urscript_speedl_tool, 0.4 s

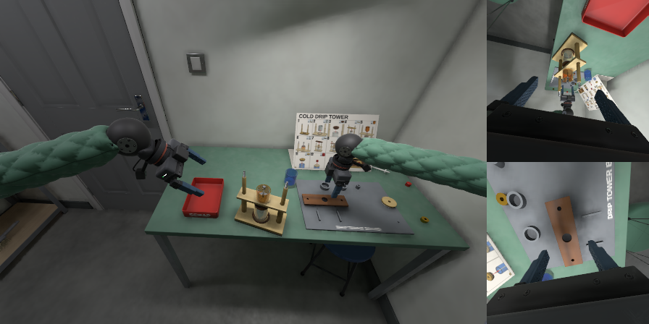R 366 578 531, 0 100 0, -6 0 -100, 76. L -128 386 401, 64 75 17, -9 -15 99, 109. Base. Camera 690, 0 64 77, 100 0 0

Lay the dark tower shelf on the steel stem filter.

speedl(in_tool([0.014, -0.007, 0.107, 0.00, 0.00, 0.00]), a=5) # right
rq_move(79) # right
speedl(in_tool([0.000, 0.000, 0.000, 0.00, 0.00, 0.00]), a=5) # left
rq_move(2) # left
set_base([0.000, 0.000, 0.000])
